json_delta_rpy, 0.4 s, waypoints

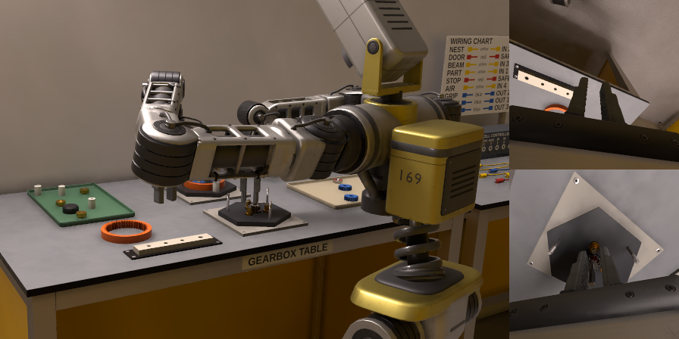R 443 -46 915, 0 0 -100, 82 57 0, 19. L 320 330 1021, 0 0 -100, 4 100 0, 20. Base. Camera -666 1165 1409, 65 -72 -25, -73 -68 4

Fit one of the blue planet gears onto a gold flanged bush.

{"right": {"position": {"x": -3.5, "y": -21.1, "z": 71.2}, "rotation": {"roll": 0.0, "pitch": -0.1, "yaw": -3.9}, "grip": 0.40}, "base": {"forward": -0.2, "left": 0.0, "turn_left": 0.0}}
